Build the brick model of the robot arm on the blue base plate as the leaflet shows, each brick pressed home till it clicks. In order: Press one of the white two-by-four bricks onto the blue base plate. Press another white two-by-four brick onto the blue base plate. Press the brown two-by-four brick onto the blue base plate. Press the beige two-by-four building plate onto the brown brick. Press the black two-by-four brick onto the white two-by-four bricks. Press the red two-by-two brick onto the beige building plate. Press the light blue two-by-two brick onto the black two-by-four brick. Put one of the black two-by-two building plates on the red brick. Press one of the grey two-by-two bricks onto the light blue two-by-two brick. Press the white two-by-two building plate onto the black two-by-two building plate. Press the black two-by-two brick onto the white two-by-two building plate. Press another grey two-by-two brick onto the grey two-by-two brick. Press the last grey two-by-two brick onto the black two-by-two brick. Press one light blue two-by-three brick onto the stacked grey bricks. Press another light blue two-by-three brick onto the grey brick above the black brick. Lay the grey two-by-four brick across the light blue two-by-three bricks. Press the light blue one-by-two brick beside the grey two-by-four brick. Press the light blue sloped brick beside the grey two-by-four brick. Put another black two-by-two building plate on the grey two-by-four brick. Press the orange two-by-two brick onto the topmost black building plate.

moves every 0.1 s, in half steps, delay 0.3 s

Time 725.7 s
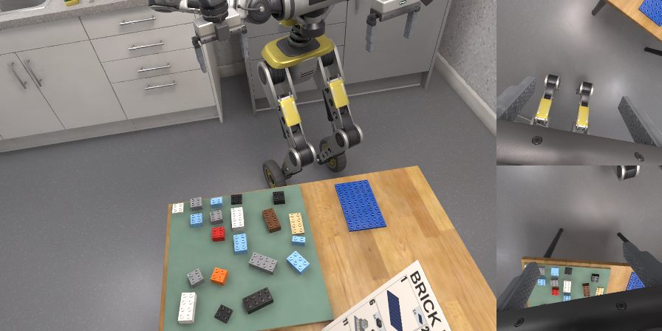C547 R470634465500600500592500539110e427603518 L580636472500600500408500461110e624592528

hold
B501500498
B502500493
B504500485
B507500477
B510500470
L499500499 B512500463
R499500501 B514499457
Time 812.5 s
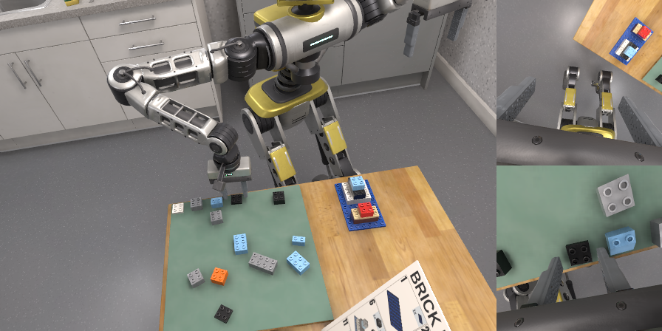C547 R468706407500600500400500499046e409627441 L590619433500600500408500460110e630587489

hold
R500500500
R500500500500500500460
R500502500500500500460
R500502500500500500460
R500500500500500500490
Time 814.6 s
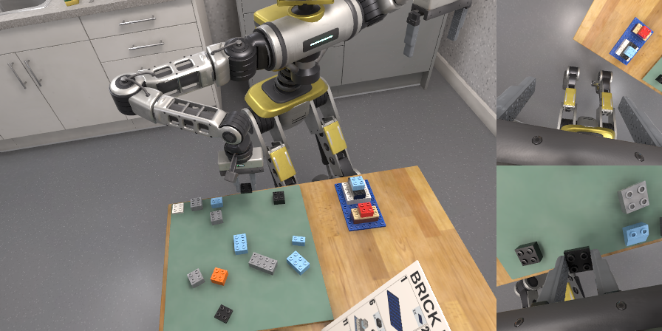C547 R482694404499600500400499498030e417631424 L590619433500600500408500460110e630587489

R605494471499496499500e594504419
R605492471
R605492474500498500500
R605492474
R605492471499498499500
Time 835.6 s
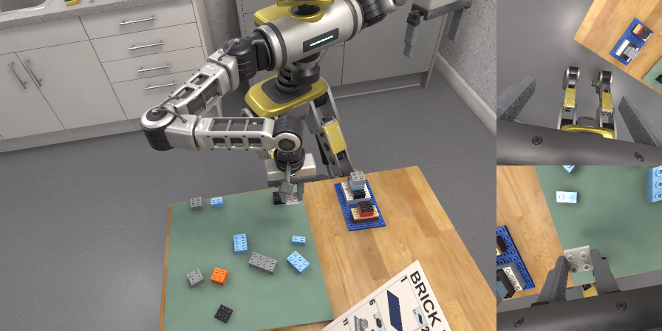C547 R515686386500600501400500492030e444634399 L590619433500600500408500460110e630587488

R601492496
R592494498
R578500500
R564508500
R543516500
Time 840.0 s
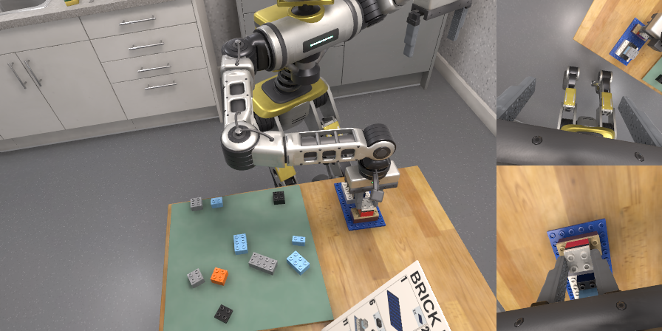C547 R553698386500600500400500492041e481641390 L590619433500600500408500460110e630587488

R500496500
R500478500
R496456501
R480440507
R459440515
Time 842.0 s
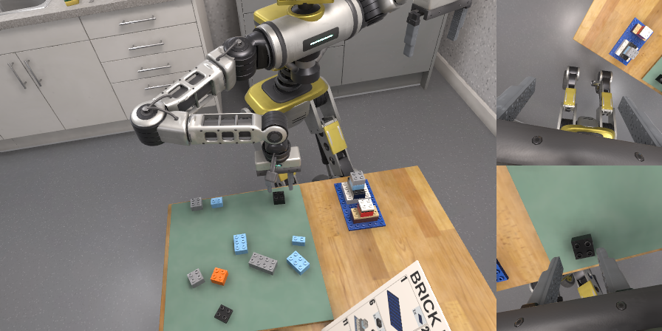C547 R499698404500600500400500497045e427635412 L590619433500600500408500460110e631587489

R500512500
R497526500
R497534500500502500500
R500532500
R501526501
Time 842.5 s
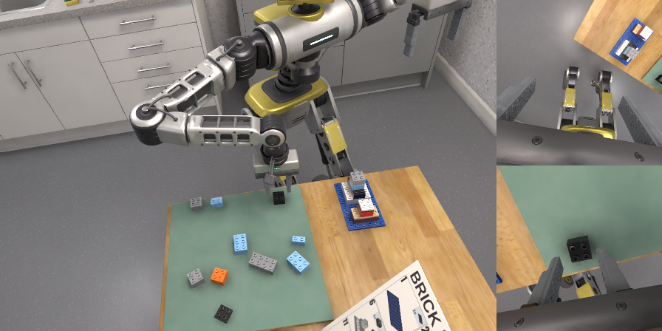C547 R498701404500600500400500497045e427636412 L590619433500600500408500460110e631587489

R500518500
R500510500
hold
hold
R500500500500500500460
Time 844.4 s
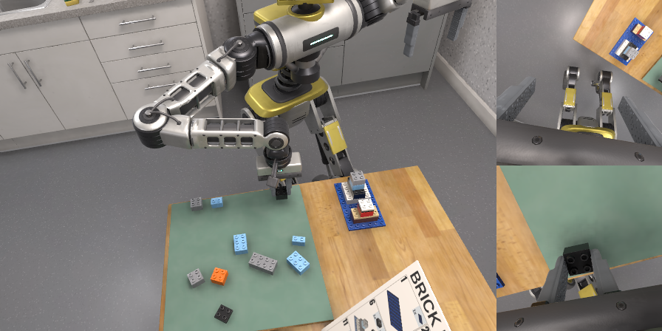C547 R503698402500600500400500497030e434637406 L590619433500600500408500460110e631587489

R591474467500498500500
R591474467499498499500
R590474468499496499500
R585478470
R580482472
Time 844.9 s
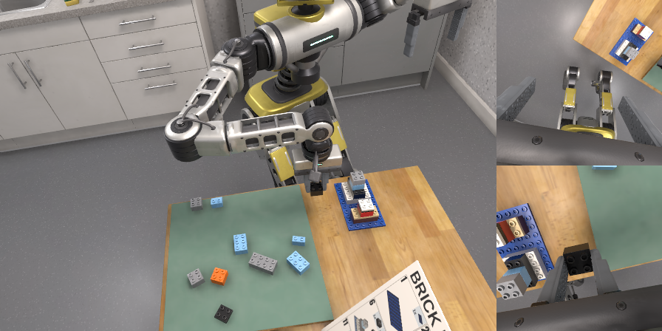C547 R528689394499600500400499495030e458636393 L590619433500600500408500460110e630587489

R568490477
R555496481500498500500
R536508487
R519516491
R507516496499500499500
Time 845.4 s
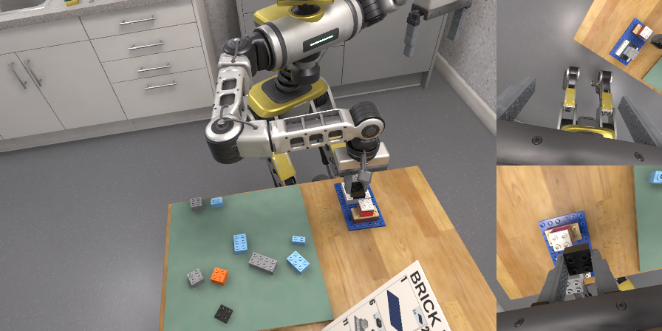C547 R549684387500600500400500493030e479635390 L590619433500600500408500460110e630587489

R503510500
R500508500
R499506499
hold
R500502500
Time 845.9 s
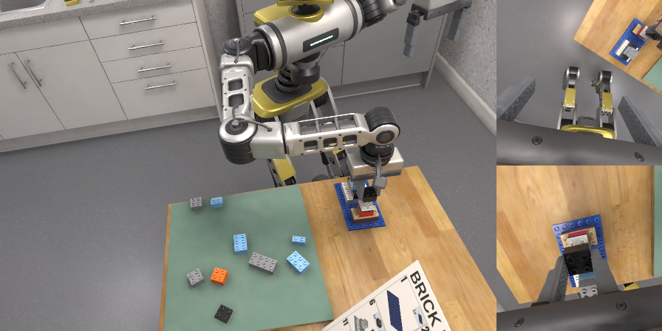C547 R553687386500600500400500492030e481636390 L590619433500600500408500460110e630587489

hold
hold
hold
R500512503
R500522503
R500522500
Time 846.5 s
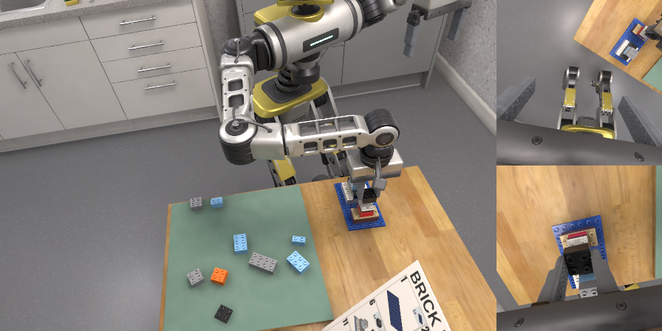C547 R553688385500600500400500492030e481636390 L590619433500600500408500460110e630587489

R500514500
R500510500
R500510500
R500510500
R500508500
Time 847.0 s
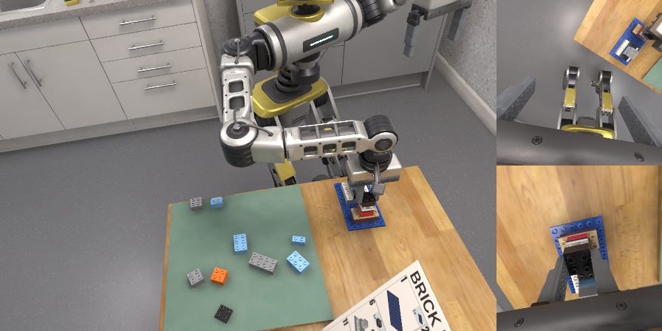C547 R553692386500600500400500492030e481638390 L590619433500600500408500460110e630587489

R500510500
R500516500
R500518500
R500518500
R500516500
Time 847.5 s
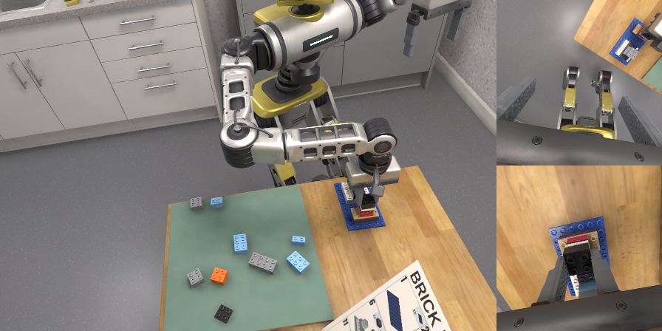C547 R553694386500600500400500492030e481639390 L590619433500600500408500460110e630587489

hold
R500510500
R500504500
R500498500
R500496500
R500494500
hold
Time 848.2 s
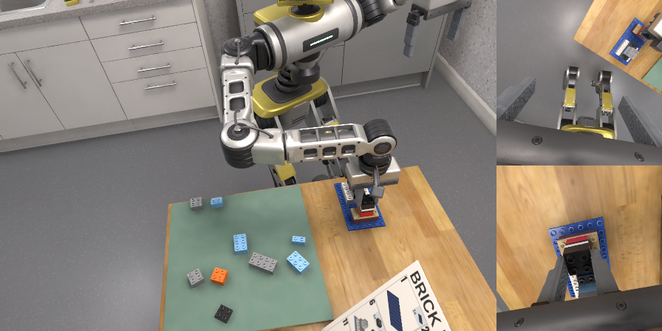C547 R553694386500600500400500492030e481639390 L590619433500600500408500460110e631587489

hold
hold
R500502500
R500506500500500500510
R500506500500500500509
hold
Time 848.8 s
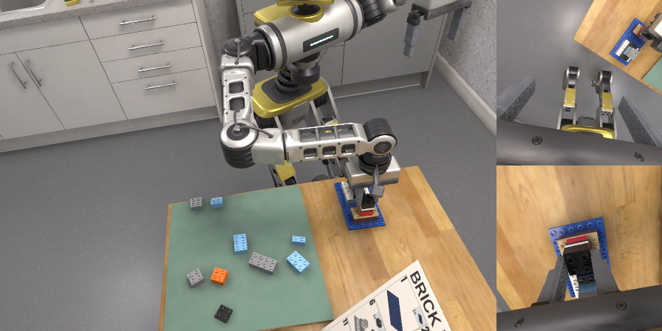C547 R553694386500600500400500492030e481639390 L590619433500600500408500460110e630587489

hold
R500496500
R500474500
R493452501
R460448498
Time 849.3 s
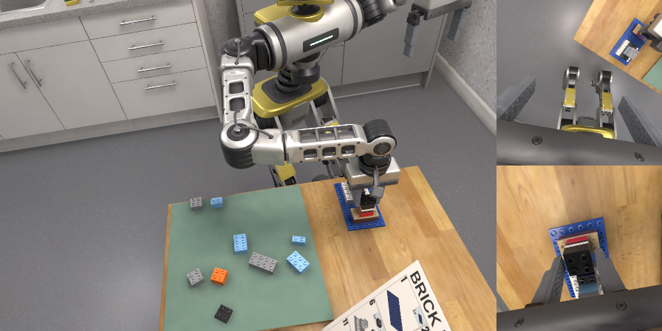C547 R553694386500600500400500492039e481639390 L590619433500600500408500460110e630587489

R424458495500500500507
R401478494
R394498498501498501500
R392508502e399492528
R394512504
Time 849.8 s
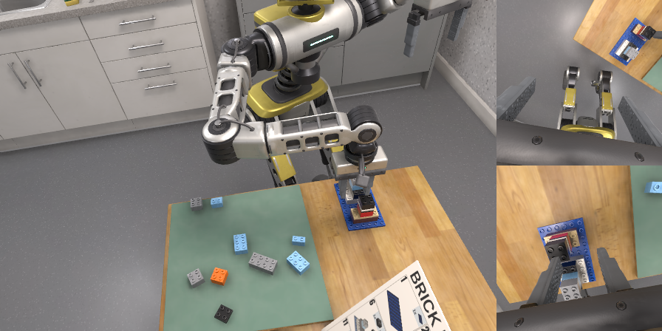C547 R539683385501600499400500492046e467635391 L590619433500600500408500460110e630587489

R393512506
R392512508500498500500
R393512512
R393512515
R394512516501498501500
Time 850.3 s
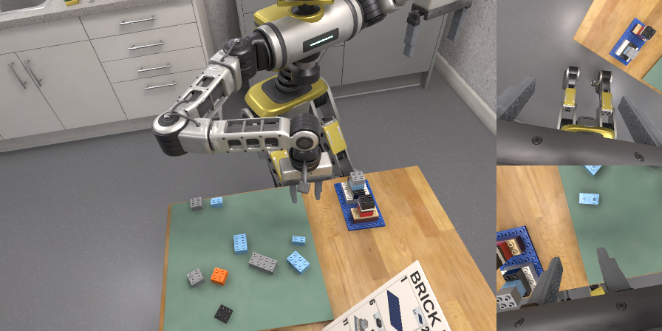C547 R509686386500600499400500491046e438634402 L590619433500600500408500460110e630587489

R395514521
R395512524
R395512526
R396512528
R398512532501498501500
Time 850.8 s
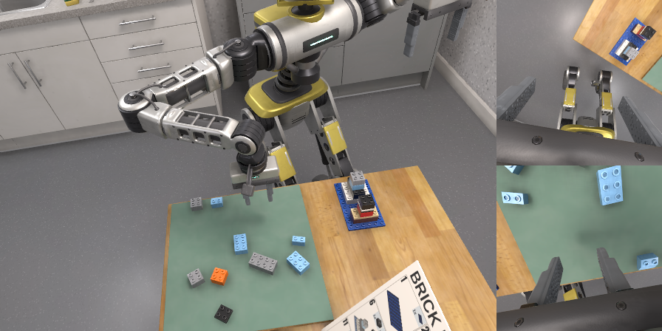C547 R480690391500600500401500490046e416631425 L590619433500600500408500460110e630587489

R399512534e470484604
R400514535
R410516534
R424518532
R448522522
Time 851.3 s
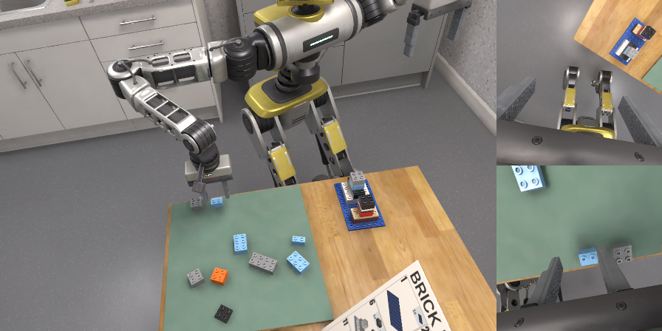C547 R449694400500600500401500489046e406626454 L590619433500600500408500460110e631587489

R468522512
R486514505500498500500
hold
hold
hold
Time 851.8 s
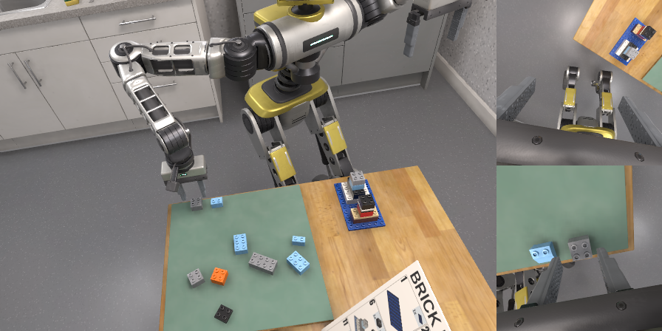C547 R439698404500600500401500488046e406623465 L590619433500600500408500460110e631587489

R500512500
R500524500500502500500
R500532500e499506490
R500534500e499512490
R500528500e501508489
R500518500
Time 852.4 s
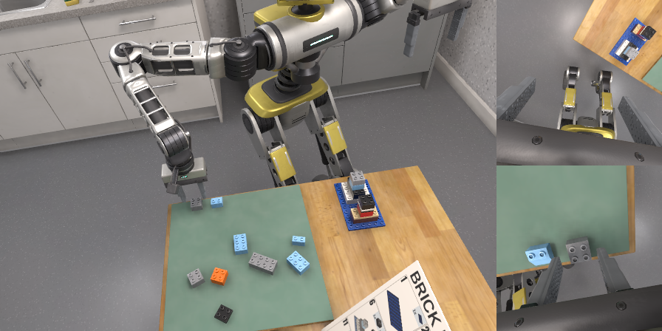C547 R439702404500600500401500489046e406623464 L590619433500600500408500460110e631587489

R500508500
hold
hold
R500500500500500500460
R500502500500500500460
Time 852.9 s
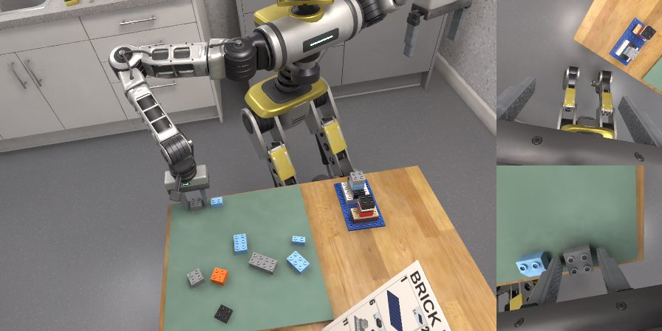C547 R439707404500600500401500489046e406624462 L590619433500600500408500460110e630587489

R500502500500500500460
R500502500500500500490
R500502500500500500490
R500502500500500500490
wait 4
R500476500
R504452499
R525436489
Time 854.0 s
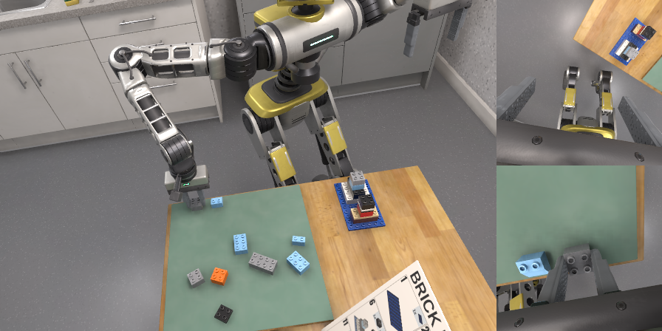C547 R439707404500600500401500489030e406624462 L590619433500600500408500460110e630587489

R550434475
R574450466
R589470461e510522408
R596482463500502500500e517528399
R598486466
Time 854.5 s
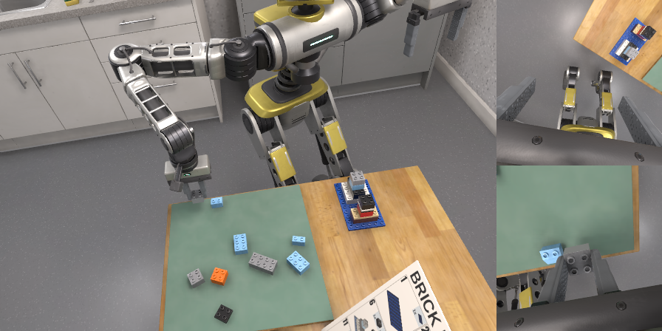C547 R446693401500600500401500489030e406624457 L590619433500600500408500460110e630587489

R601488472
R602488476
R603490483500502500500
R604490488
R604488493
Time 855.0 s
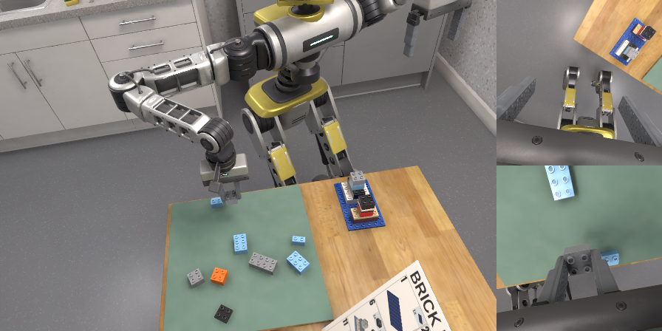C547 R473688392500600500401500490030e414630429 L590619433500600500408500460110e630587489

R603488499
R603488505
R604488509499502499500
R604488515e587500441
R602488522e594494449
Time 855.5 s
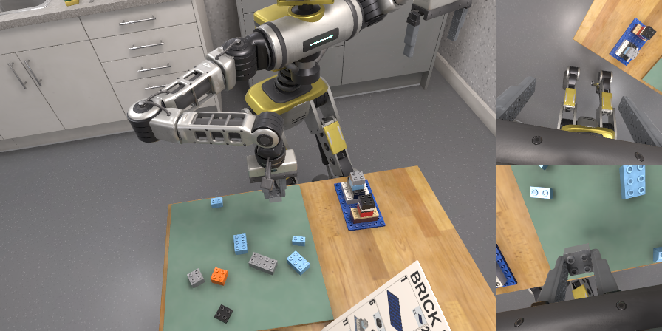C547 R502685390499600500400499490030e434634405 L590619433500600500408500460110e630587489

R600488526
R599488530501502499500
R594490534
R586492536
R572500533
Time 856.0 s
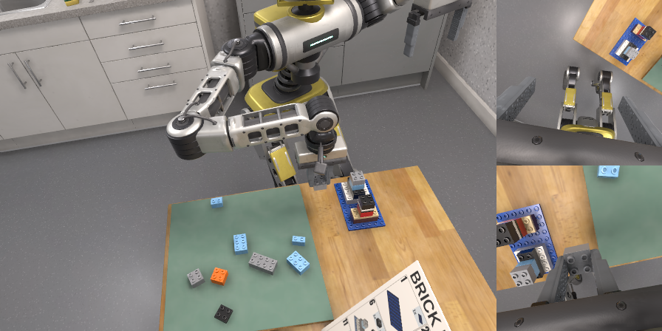C547 R532682397499600500400499492030e461634392 L590619433500600500408500460110e630587488

R556506527
R537514518
R521518511
R510518505
R503512500
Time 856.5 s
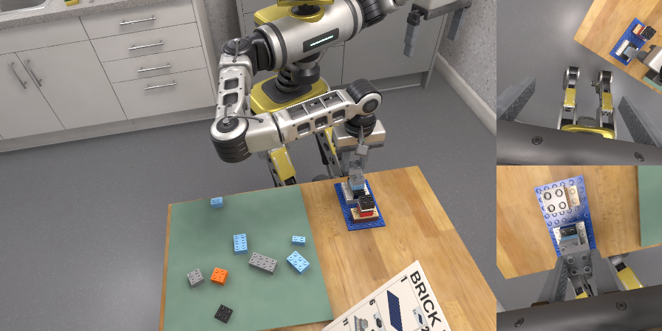C547 R550682405500600500400500492030e480635390 L590619433500600500408500460110e630587488

R499508499
hold
R500504500
R500502500
hold
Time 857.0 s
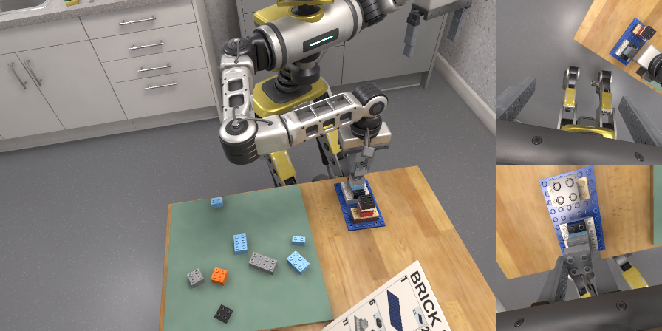C547 R551685405500600500400500492030e481636390 L590619433500600500408500460110e630587489

hold
R500506500
R500512500
R500514500
R500510500
R500508500
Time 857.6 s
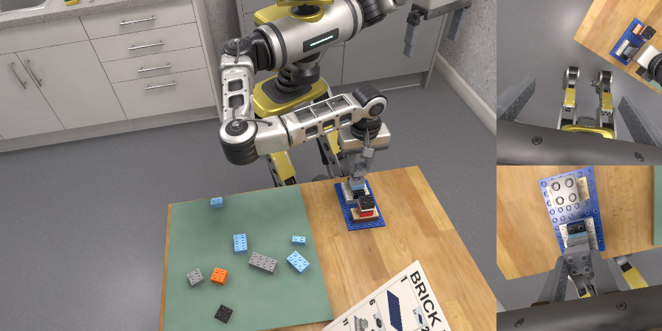C547 R551686406500600500400500492030e481637390 L590619433500600500408500460110e630587489

R500508500
R500512500
R500516500
R500518500
R499516501
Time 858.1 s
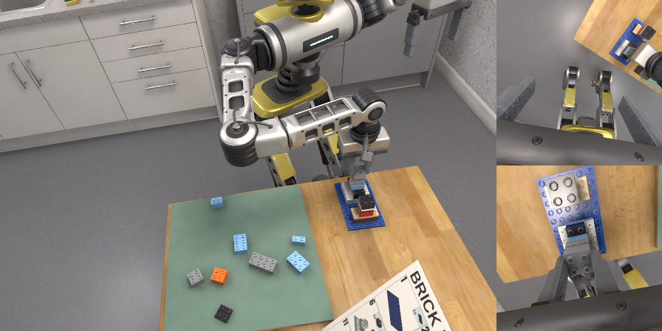C547 R551689405500600500400500492030e481638390 L590619433500600500408500460110e630587489

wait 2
R500510500
R500504500
R500500500
R500496500
hold
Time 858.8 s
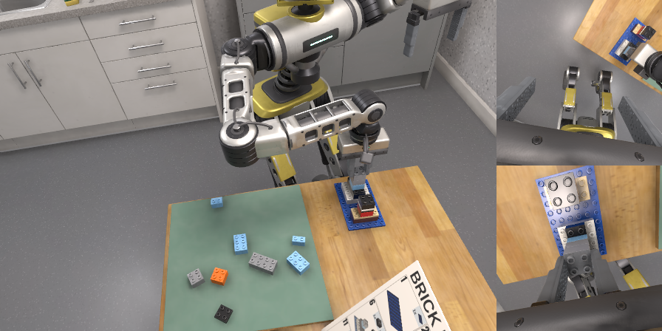C547 R551689405500600500400500492030e481638390 L590619433500600500408500460110e630587489

hold
hold
R500502500
R500504500500500500510
R500504500500500500509
R499498499
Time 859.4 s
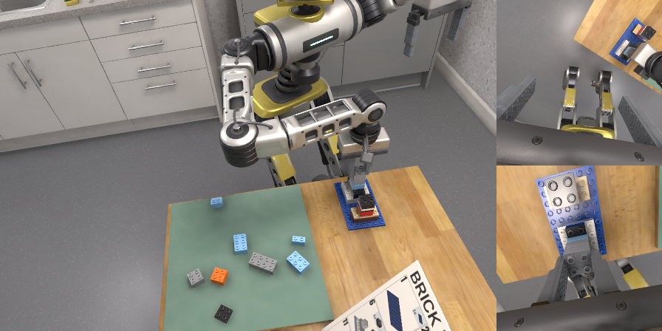C547 R551689405500600500400500492030e481638390 L590619433500600500408500460110e630587489

R497476500
R493454498
R468450483500496500500
R437460465500494500507
R418482455500494500500
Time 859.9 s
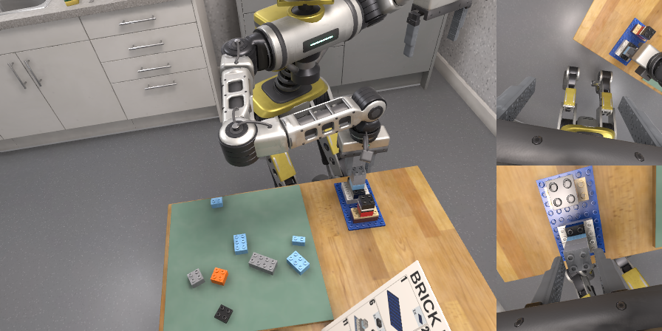C547 R551684405500600500400500492039e480636390 L590619433500600500408500460110e630587489

R411500454500492500500
R409510452500490500500e406496524
R409514452499490501500
R409516452500488503500
R409516452501488501500
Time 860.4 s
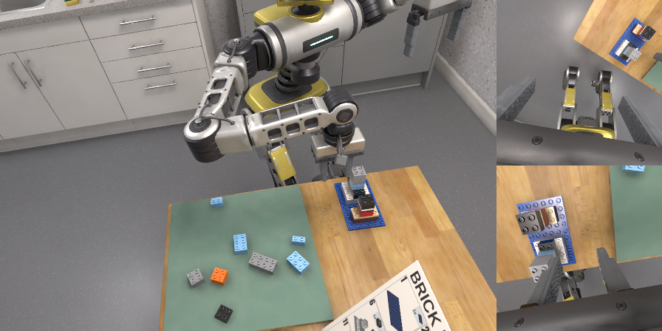C547 R529680393501600500401501485046e457634393 L590619433500600500408500460110e630587489

R411516451500488500500
R411516451500488500500
R409514452499488501500
R409514452499488501500
R409514452500488500500
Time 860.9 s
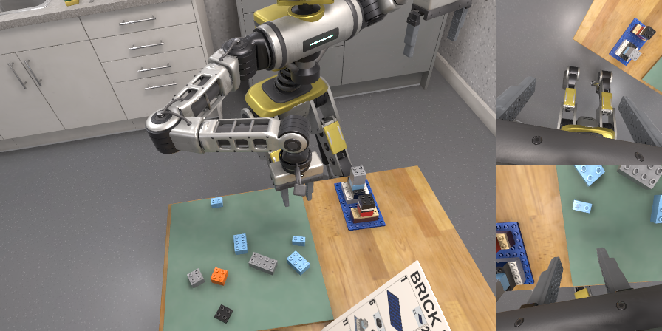C547 R505685380500600500403501474046e436634404 L590619433500600500408500460110e631587489

R409516452500488500500
R409516452500488500500
R412514452500488500500
R412514452499488501500
R409516452499490501500
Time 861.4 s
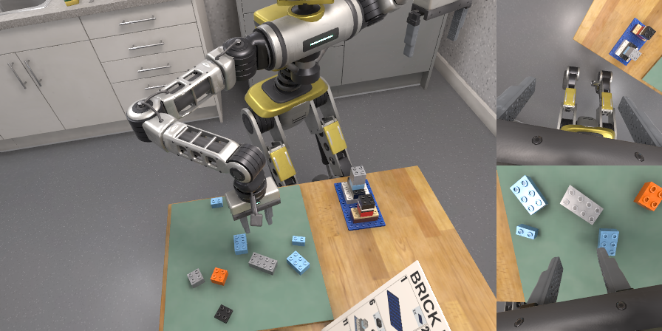C547 R480689367501600500407501463046e425633414 L590619433500600500408500460110e631587489

R409516452499490501500
R412516452500492500500
R422518457500494500500
R434520465499494501500
R455522476
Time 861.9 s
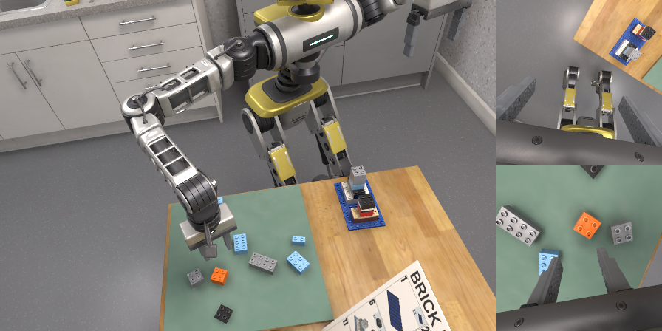C547 R455693353501600500411501455046e422633417 L590619433500600500408500460110e631587489

R474524486499498501500
R489514494
hold
R500500500
hold
